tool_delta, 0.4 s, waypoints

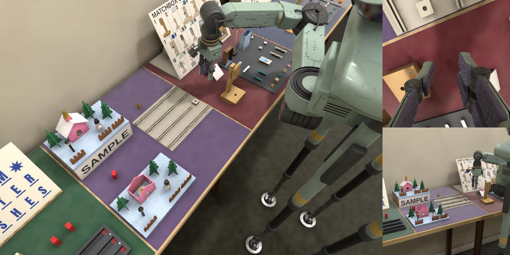R 68 718 778, -1 100 0, -51 0 86, 32. Base. Camera 827, 0 82 58, 100 0 0

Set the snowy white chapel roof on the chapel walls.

R411576519500499460500 B500500500
